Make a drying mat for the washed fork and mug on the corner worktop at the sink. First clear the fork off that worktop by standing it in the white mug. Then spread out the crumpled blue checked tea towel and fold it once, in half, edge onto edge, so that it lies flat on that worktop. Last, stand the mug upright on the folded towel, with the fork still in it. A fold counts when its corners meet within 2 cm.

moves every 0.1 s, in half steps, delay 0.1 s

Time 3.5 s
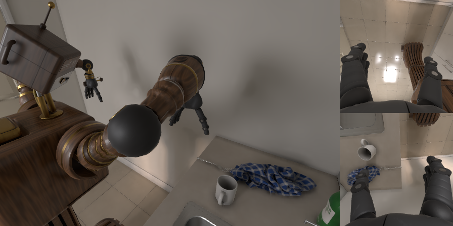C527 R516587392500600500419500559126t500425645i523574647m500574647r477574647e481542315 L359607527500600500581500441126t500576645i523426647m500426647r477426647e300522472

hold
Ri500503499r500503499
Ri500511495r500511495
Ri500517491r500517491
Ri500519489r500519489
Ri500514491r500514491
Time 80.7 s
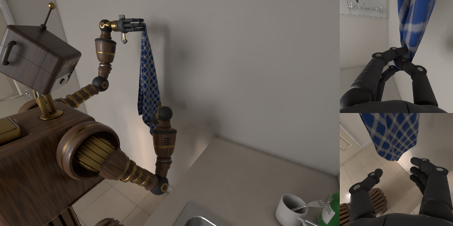C527 R474627470473562574595508529064t500458645i523539646m500540647r477540647e481666387 L459493508595499470530500595000t500503643i523513640m500489649r477511641e386574503

hold
hold
hold
hold
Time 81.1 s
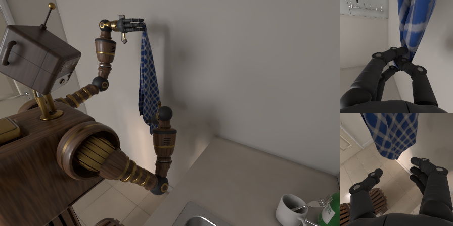C527 R474627470473562574595508529064t500458645i523539646m500540647r477540647e481666387 L459493508595499470530500595000t500503643i523513640m500489649r477511641e386574503

hold
hold
hold
hold
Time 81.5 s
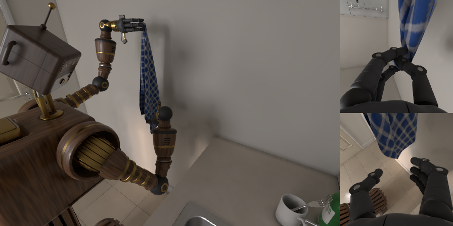C527 R474627470473562574595508529064t500458645i523539646m500540647r477540647e481666387 L459493508595499470530500595000t500503643i523513640m500489649r477511641e386574503

hold
hold
hold
hold
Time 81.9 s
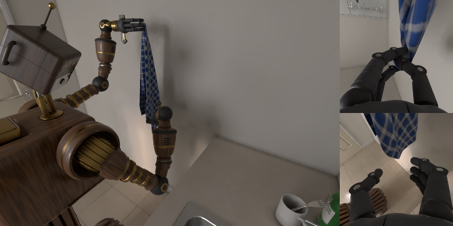C527 R474627470473562574595508529064t500458645i523539646m500540647r477540647e481666387 L459493508595499470530500595000t500503643i523513640m500489649r477511641e386574503

hold
hold
hold
hold
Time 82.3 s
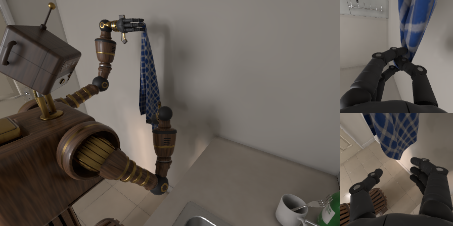C527 R474627470473562574595508529064t500458645i523539646m500540647r477540647e481666387 L459493508595499470530500595000t500503643i523513640m500489649r477511641e386574503

hold
hold
hold
hold
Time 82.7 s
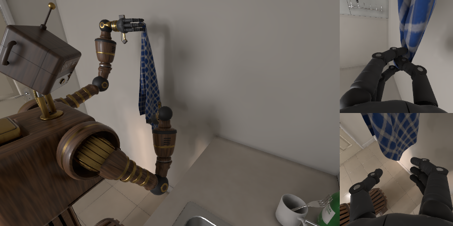C527 R474627470473562574595508529064t500458645i523539646m500540647r477540647e481666387 L459493508595499470530500595000t500503643i523513640m500489649r477511641e386574503

hold
hold
hold
hold
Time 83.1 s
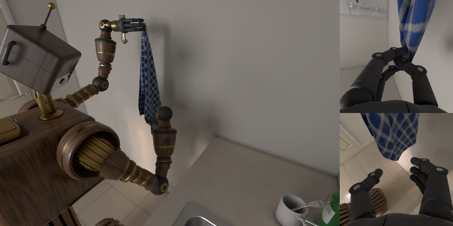C527 R474627470473562574595508529064t500458645i523539646m500540647r477540647e481666387 L459493508595499470530500595000t500503643i523513640m500489649r477511641e386574503

hold
hold
hold
hold
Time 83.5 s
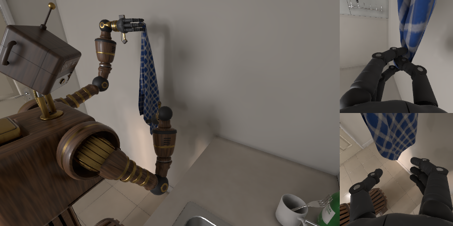C527 R474627470473562574595508529064t500458645i523539646m500540647r477540647e481666387 L459493508595499470530500595000t500503643i523513640m500489649r477511641e386574503

hold
hold
hold
hold
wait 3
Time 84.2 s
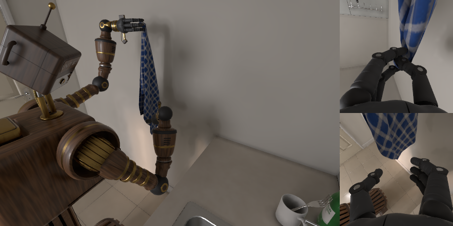C527 R474627470473562574595508529064t500458645i523539646m500540647r477540647e481666387 L459493508595499470530500595000t500503643i523513640m500489649r477511641e386574503

hold
hold
hold
hold
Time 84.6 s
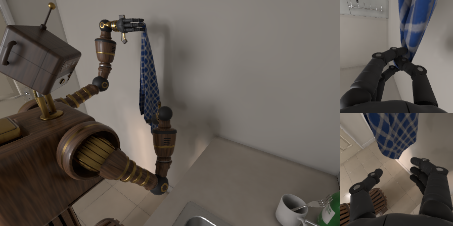C527 R474627470473562574595508529064t500458645i523539646m500540647r477540647e481666387 L459493508595499470530500595000t500503643i523513640m500489649r477511641e386574503

hold
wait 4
L498500499497500500500
L498500499496500502500
L500498500495498504500
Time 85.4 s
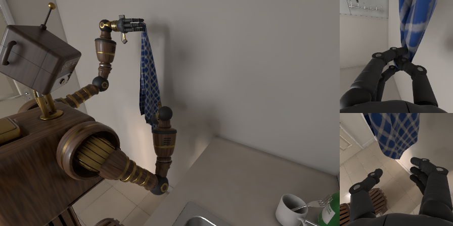C527 R474627470473562574595508529064t500458645i523539646m500540647r477540647e481666387 L459493508595499470530501595000t500503643i523513640m500489649r477511641e386574503

L497498500491496506500
L498500499487496508500
L497498500486494509500
L497498500481492513500
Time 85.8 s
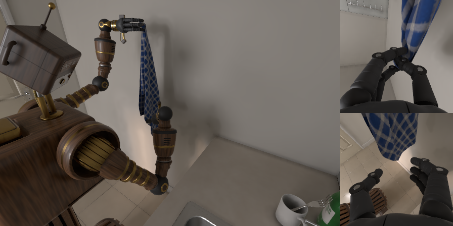C527 R474627470473562574595508529064t500458645i523539646m500540647r477540647e481666387 L458493508596501473527510596000t500503643i523513640m500489649r477511641e386573503

L497500500477492515500
L497500500474492516500t500480487
L496500502471490519500
L496500502467488521500
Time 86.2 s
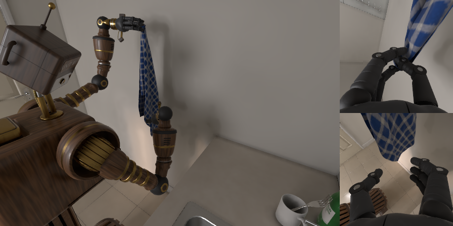C527 R474627470473562574595508529064t500458645i523539646m500540647r477540647e481666387 L458493509597508478518531593000t500502643i523513640m500488649r477511641e385570502

L496498502463484520500
L496498502459482522500
L496498502458482524500
L495500504458482524500
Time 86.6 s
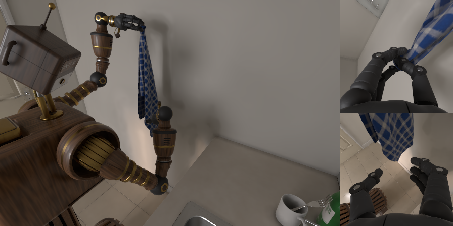C527 R474627470473562574595508529064t500458645i523539646m500540647r477540647e481666387 L457494510597519486500559581000t500502643i523513640m500488649r477511641e385563499

L495500504456480523500
L496500502459480519500
L496500502463482517500
L498500503465482517500
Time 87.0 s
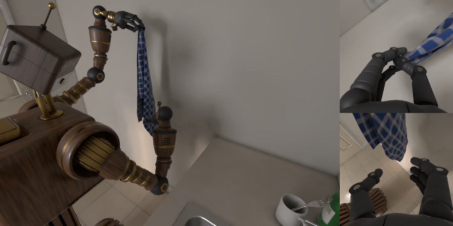C527 R474627470473562574595508529064t500458645i523539646m500540647r477540647e481666387 L456494511595531492478580556000t500502643i523513640m500488649r477511641e384557496

L498500503469484515500
L497500500473486513500
L497500500477486511500
L499498502479488509500
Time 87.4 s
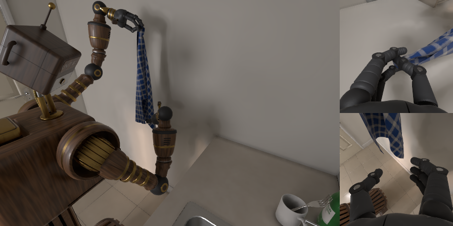C527 R474627470473562574595508529064t500458645i523539646m500540647r477540647e481666387 L456495511591540495464587533000t500501643i523513640m500488649r477511641e383552493

L497498500482490507500
L497500500488492506500
L499500502489494505500
L500498500492496504500
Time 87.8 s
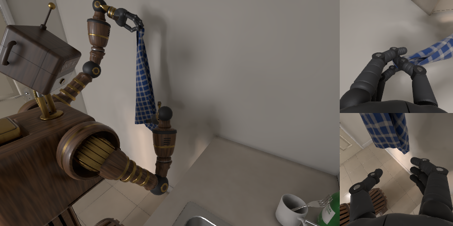C527 R474627470473562574595508529064t500458645i523539646m500540647r477540647e481666387 L456495512589544496457588520000t500501642i523513640m500488649r477511641e382549492

L498498499496498502500
hold
hold
hold
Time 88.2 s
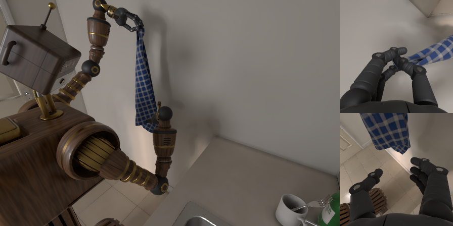C527 R474627470473562574595508529064t500458645i523539646m500540647r477540647e481666387 L456495512589545496456588516000t500501642i523513640m500488649r477511641e382548491

hold
hold
hold
hold
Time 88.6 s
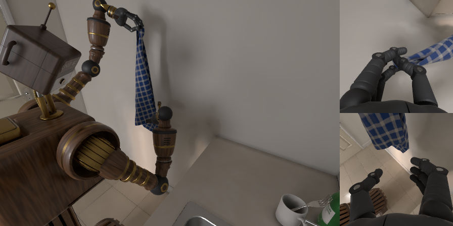C527 R474627470473562574595508529064t500458645i523539646m500540647r477540647e481666387 L456495512589545496456588516000t500501642i523513640m500488649r477511641e382548491

hold
hold
hold
hold
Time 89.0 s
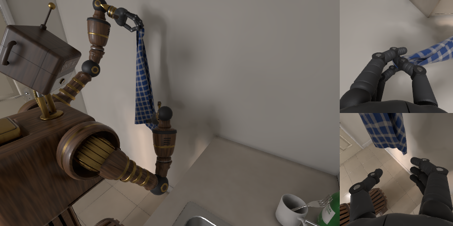C527 R474627470473562574595508529064t500458645i523539646m500540647r477540647e481666387 L456495512589545496456588516000t500501642i523513640m500488649r477511641e382548491

hold
hold
hold
hold
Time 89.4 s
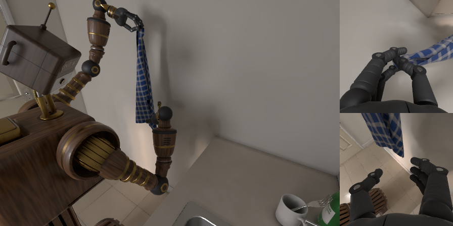C527 R474627470473562574595508529064t500458645i523539646m500540647r477540647e481666387 L456495512589545496456588516000t500501642i523513640m500488649r477511641e382548491

hold
hold
hold
hold
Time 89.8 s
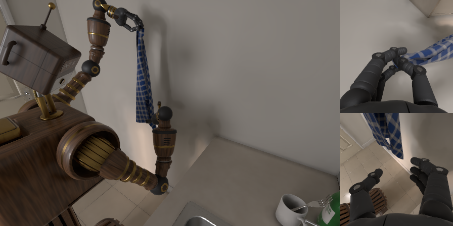C527 R474627470473562574595508529064t500458645i523539646m500540647r477540647e481666387 L456495512589545496456588516000t500501642i523513640m500488649r477511641e382548491

hold
hold
hold
hold
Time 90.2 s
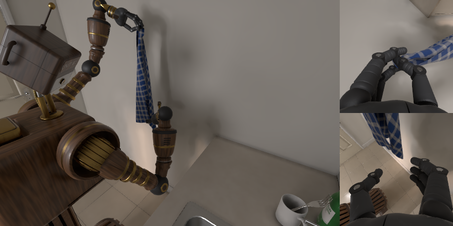C527 R474627470473562574595508529064t500458645i523539646m500540647r477540647e481666387 L456495512589545496456588516000t500501642i523513640m500488649r477511641e382548491

hold
hold
hold
hold
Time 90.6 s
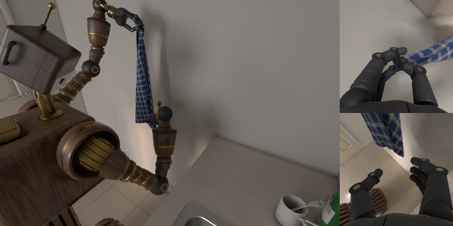C527 R474627470473562574595508529064t500458645i523539646m500540647r477540647e481666387 L456495512589545496456588516000t500501642i523513640m500488649r477511641e382548491

hold
hold
hold
hold
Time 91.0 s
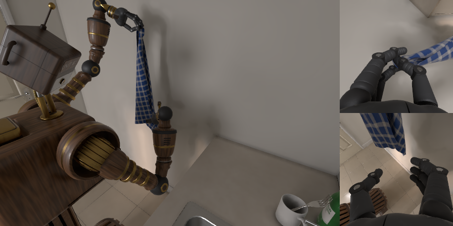C527 R474627470473562574595508529064t500458645i523539646m500540647r477540647e481666387 L456495512589545496456588516000t500501642i523513640m500488649r477511641e382548491

hold
hold
hold
hold
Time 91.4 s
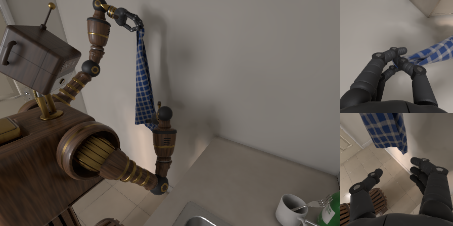C527 R474627470473562574595508529064t500458645i523539646m500540647r477540647e481666387 L456495512589545496456588516000t500501642i523513640m500488649r477511641e382548491

hold
hold
hold
hold
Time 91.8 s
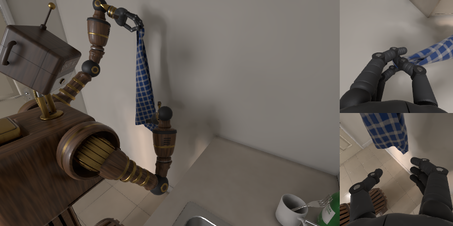C527 R474627470473562574595508529064t500458645i523539646m500540647r477540647e481666387 L456495512589545496456588516000t500501642i523513640m500488649r477511641e382548491

hold
hold
hold
hold
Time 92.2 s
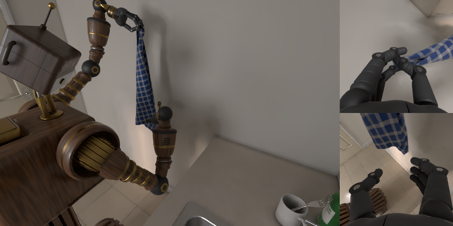C527 R474627470473562574595508529064t500458645i523539646m500540647r477540647e481666387 L456495512589545496456588516000t500501642i523513640m500488649r477511641e382548491

hold
hold
hold
hold
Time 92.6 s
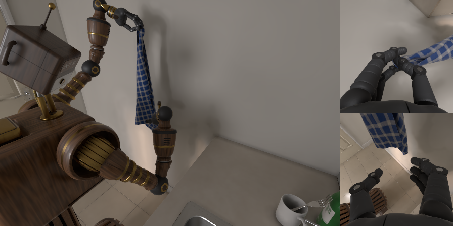C527 R474627470473562574595508529064t500458645i523539646m500540647r477540647e481666387 L456495512589545496456588516000t500501642i523513640m500488649r477511641e382548491

hold
hold
hold
hold
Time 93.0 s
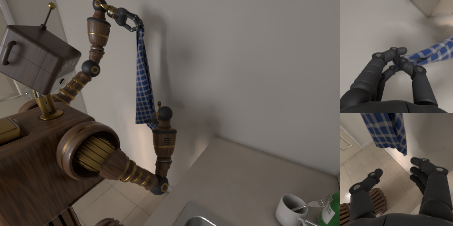C527 R474627470473562574595508529064t500458645i523539646m500540647r477540647e481666387 L456495512589545496456588516000t500501642i523513640m500488649r477511641e382548491

hold
hold
hold
hold
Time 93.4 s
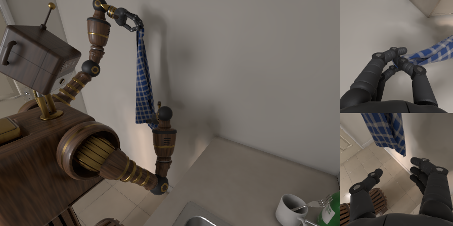C527 R474627470473562574595508529064t500458645i523539646m500540647r477540647e481666387 L456495512589545496456588516000t500501642i523513640m500488649r477511641e382548491

hold
hold
hold
hold
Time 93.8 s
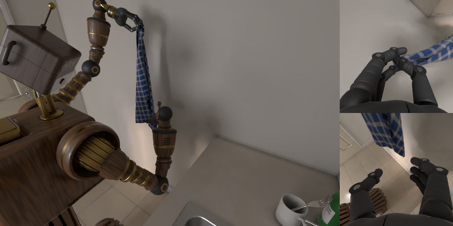C527 R474627470473562574595508529064t500458645i523539646m500540647r477540647e481666387 L456495512589545496456588516000t500501642i523513640m500488649r477511641e382548491

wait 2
R500500503498504506500t500505500i500495500m500495500r500495500
R502502504496506512500
R501502508491512523500t500505500i500495500m500495500r500495500
R503504512487518535500t500505500i500495500m500495500r500495500
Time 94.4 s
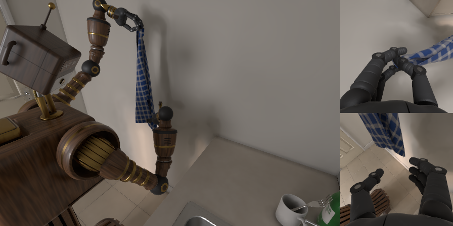C527 R475627471470562573596519523056t500462645i523535646m500536647r477536647e481666388 L456495512589545496456588516000t500501642i523513640m500488649r477511641e382548491

R504508518480524547500t500505500i500496500m500495500r500495500
R505510521473528557500t500503500i500498500m500498500r500498500
R503508522468530564500t500512498i500494499m500494499r500494499
R505508524466534567500t500504500i500498500m500498500r500497500
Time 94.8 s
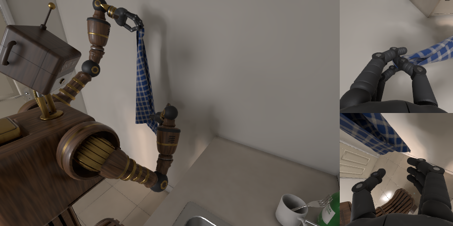C527 R475629476459560568581559496047t500467645i523532646m500532646r477532647e480665392 L456495512589545496456588516000t500501642i523513640m500488649r477511641e382548491

R505508524463534567500t500510498i500494499m500494499r500494499
R501508523460532568500t500497500i500501500m500501500r500501500
R501508523456532567500
R501506523454532566500t500494501
